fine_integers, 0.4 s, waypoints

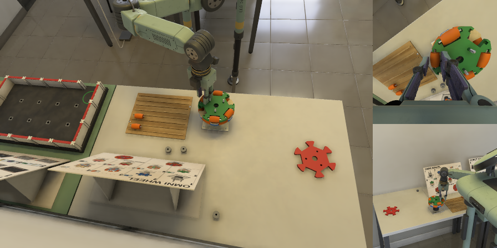R 655 31 118, 0 0 -100, 50 87 0, 27. Base. Camera 1153 135 838, -45 -18 -88, -17 98 -12
65488,3054,11839,-8123,-30316,-11,2745,0,0,0

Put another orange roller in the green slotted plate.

65524,2959,13036,-8111,-30308,-11,2687,0,0,0
